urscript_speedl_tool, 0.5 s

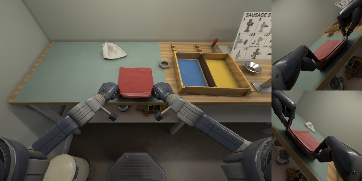R 94 514 340, -22 88 42, -36 -47 81, 0, tips 15 39 125, 16 52 126, 6 45 63, -10 43 56, -22 42 51. L -94 513 340, 21 88 42, -36 48 -80, 0, tips 15 -39 126, 17 -52 126, 6 -45 63, -10 -43 56, -22 -42 51. Base. Head 0 55. Camera 1431, 0 82 57, 100 0 0

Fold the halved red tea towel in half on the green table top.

speedl(in_tool([-0.020, 0.063, -0.022, 0.21, 0.26, 0.33]), a=5) # right
rq_move(255) # right
set_thumb([0.000, 0.000, 0.000]) # right
set_index([0.000, 0.000, 0.000]) # right
set_middle([0.000, 0.000, 0.000]) # right
set_ring([0.000, 0.000, 0.000]) # right
set_little([0.000, 0.000, 0.000]) # right
speedl(in_tool([-0.019, -0.063, -0.022, -0.21, 0.26, -0.33]), a=5) # left
rq_move(254) # left
set_thumb([0.000, 0.000, 0.000]) # left
set_index([0.000, 0.000, 0.000]) # left
set_middle([0.000, 0.000, 0.000]) # left
set_ring([0.000, 0.000, 0.000]) # left
set_little([0.000, 0.000, 0.000]) # left
set_base([0.000, 0.000, 0.000])
set_head([0.00, 0.00])
